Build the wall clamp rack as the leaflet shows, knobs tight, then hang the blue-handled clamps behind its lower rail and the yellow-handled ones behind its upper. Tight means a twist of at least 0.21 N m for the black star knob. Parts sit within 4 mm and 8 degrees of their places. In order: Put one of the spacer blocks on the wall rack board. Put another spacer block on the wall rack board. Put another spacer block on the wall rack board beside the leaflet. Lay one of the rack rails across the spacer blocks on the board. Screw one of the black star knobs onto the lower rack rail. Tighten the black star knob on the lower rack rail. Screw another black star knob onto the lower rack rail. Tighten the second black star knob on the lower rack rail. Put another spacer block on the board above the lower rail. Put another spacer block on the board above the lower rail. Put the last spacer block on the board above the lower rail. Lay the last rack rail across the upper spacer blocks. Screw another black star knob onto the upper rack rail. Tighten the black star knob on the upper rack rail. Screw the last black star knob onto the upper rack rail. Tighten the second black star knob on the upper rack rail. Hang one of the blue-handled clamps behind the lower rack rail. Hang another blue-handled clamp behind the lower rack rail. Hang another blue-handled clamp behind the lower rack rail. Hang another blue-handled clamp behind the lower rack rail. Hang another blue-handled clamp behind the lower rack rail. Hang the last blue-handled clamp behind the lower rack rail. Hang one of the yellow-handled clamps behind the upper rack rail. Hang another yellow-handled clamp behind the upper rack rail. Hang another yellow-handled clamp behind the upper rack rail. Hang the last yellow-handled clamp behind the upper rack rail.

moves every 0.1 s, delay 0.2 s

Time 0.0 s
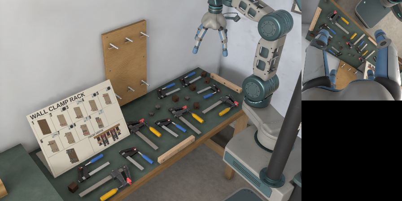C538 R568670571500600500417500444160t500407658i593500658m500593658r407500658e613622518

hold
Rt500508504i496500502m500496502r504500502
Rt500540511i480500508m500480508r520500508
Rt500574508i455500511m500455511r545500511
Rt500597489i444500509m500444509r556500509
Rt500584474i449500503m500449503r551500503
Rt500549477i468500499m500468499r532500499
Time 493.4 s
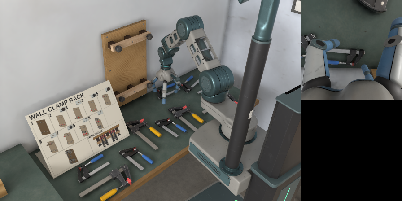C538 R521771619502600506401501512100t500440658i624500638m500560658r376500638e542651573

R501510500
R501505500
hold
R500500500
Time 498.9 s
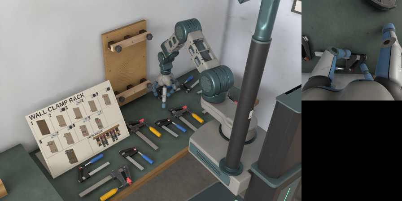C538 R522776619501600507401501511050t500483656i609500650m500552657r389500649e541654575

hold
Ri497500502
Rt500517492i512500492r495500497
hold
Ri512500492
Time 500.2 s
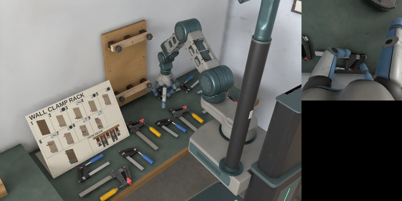C538 R522776619502600507401501511050t500482657i623500640m500551657r382500643e541654575

R500497500
R500495499
R501493498
R501491498
R501489499
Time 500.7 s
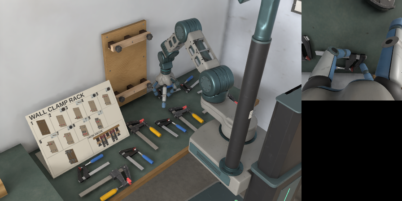C538 R522775619502600507401501512050t500482657i623500640m500551657r382500642e542653574

R502489498
R503489497
R504490496
R503491496
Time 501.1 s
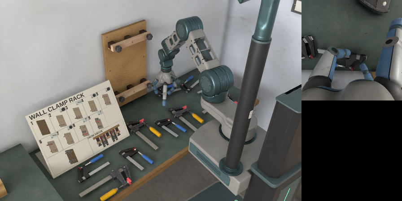C538 R522771618502600507401501512050t500482657i623500640m500551657r382500642e543650572

R504493496
R503494496
R503496497
hold
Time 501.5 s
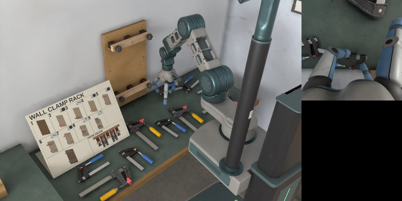C538 R524767616502600507401501512050t500482657i623500640m500551657r382500642e544647571

hold
hold
R501499496500497500500
R502499491500494500500
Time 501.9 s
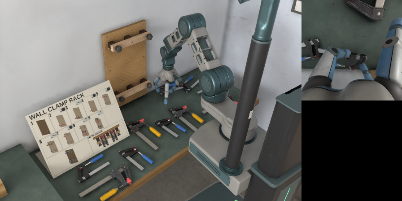C538 R524767616502600507401501512050t500482657i623500640m500551657r382500642e545646570

R504500485500491500500
R505500482500488500500
R506499480500487500500
R506499479500487500500
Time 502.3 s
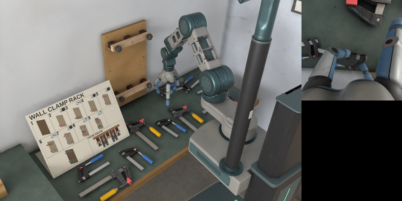C538 R526767611501600506400501501050t500482657i623500640m500551657r382500642e546644568

R505500480500487500500
R505500480500487500500
R506500480500487500500
R506499480500487500500
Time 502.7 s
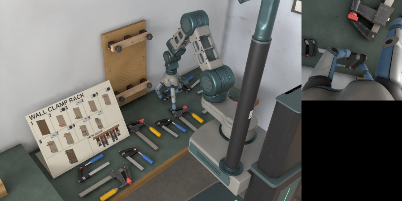C538 R528767603500600507402501481050t500482657i623500640m500551657r382500642e547640565

R506499480500487500500
R505500481500488500500
R504500484500490500500
R503499488499492500500
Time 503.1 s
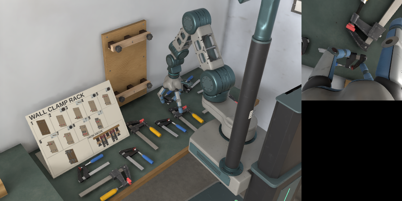C538 R530767593498600507408501461050t500482657i623500640m500551657r382500642e548637562

R502499494
R501500498500499500500
hold
hold
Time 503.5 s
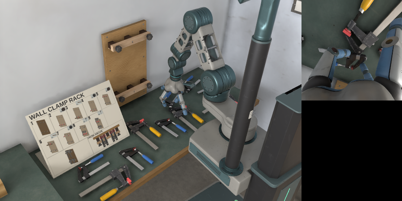C538 R531767590498600506411500454050t500482657i623500640m500551657r382500642e549636561

hold
hold
R500501500
R500503501
R500504501
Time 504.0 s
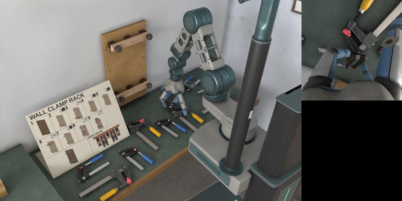C538 R531767590498600506411501454050t500482657i623500640m500551657r382500642e549636561

R500505500
R500505499
R500504500
R500503500
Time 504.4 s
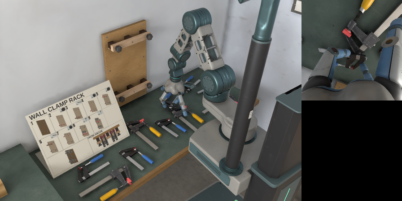C538 R531770590498600506411501454050t500482657i623500640m500551657r382500642e548638562

R501503500
R500503500
R500502500
R500501500
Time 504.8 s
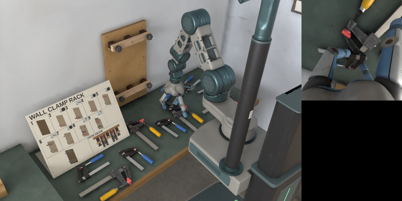C538 R531771590498600506411501454050t500482657i623500640m500551657r382500642e547639564

R500501500
R500501500
R500501500
R500502500
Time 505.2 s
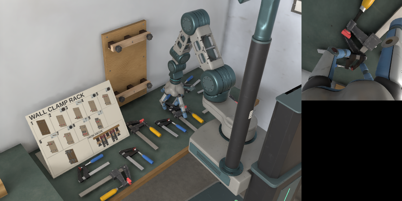C538 R531772590498600506411501454050t500482657i623500640m500551657r382500642e547639564

R500499500
hold
hold
hold
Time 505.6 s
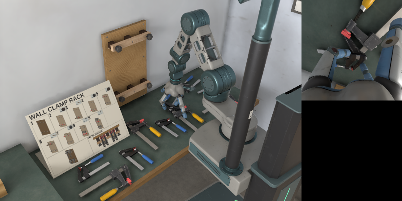C538 R531772590498600506411501454050t500482657i623500640m500551657r382500642e547639564

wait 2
R500500500t500516492m500472492r502500501
Rt500506497m500489498r501500501
Rt500499500m500501500r499500500
Rt500497500m500503500r499500499
Rt500495500m500505500
Rt500478499m500515500r498500498
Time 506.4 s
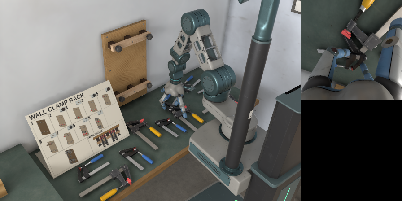C538 R531772590498600506411501454056t500479657i623500640m500554657r382500643e547639564

Rt500469499i501500499m500517500r496500497
Rt500475500m500510500
Rt500485500m500501500r497500497
Ri501500499m500493500r498500498
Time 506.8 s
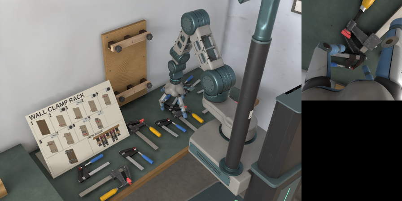C538 R531772590498600506411501454097t500452657i623500639m500568657r378500640e547639564

Rm500491500
Rm500490500
Rm500491500
Rr499500500
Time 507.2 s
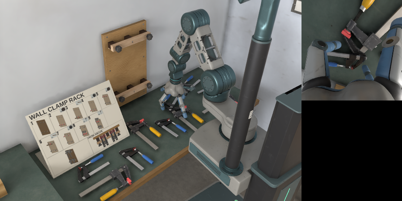C538 R531772590498600506411501454093t500446657i624500638m500559658r377500638e547639564

hold
hold
hold
R499500499
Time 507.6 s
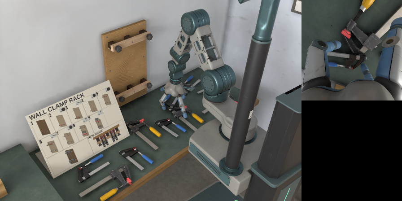C538 R531772590498600506411501454089t500446657i624500638m500555658r376500638e547639564

R497500498
R495500497501500501500
R494500497502500501500
R495500496503501502500
R495499496505501504500
